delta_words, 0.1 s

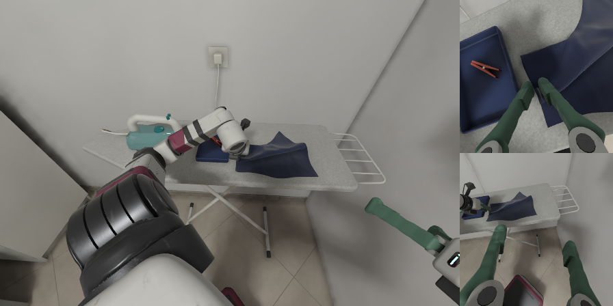R 298 290 127, 8 55 83, 90 31 -30, 100. L 33 470 480, 12 82 56, 98 -1 -20, 10. Camera 1386, 0 70 71, 100 0 0

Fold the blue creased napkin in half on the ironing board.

L left 6 open 20
